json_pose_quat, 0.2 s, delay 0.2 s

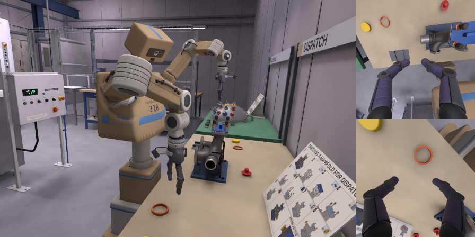R 288 -331 122, -1 0 -100, -58 81 0, 76, tips 0 -47 146, 0 46 147. L 387 286 379, 0 -1 -100, -7 -100 1, 24, tips 0 21 146, 0 -20 147. Base. Camera 477 -1018 523, -25 94 -22, 96 26 4
{"right": {"position": [0.288, -0.331, 0.122], "rotation": [0.005, 0.306, -0.952, 0.000], "gripper": 0.076, "thumb": [0.000, -0.047, 0.146], "index": [0.000, 0.046, 0.147]}, "left": {"position": [0.387, 0.286, 0.379], "rotation": [0.004, 0.999, -0.034, 0.001], "gripper": 0.024, "thumb": [0.000, 0.021, 0.146], "index": [0.000, -0.020, 0.147]}, "base": [0.000, 0.000, 0.000]}

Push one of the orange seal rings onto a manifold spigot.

{"right": {"position": [0.243, -0.337, 0.076], "rotation": [0.000, 0.263, -0.965, 0.000], "index": [0.000, 0.045, 0.147]}, "left": {"position": [0.374, 0.319, 0.353], "rotation": [-0.001, 1.000, 0.000, -0.001]}}
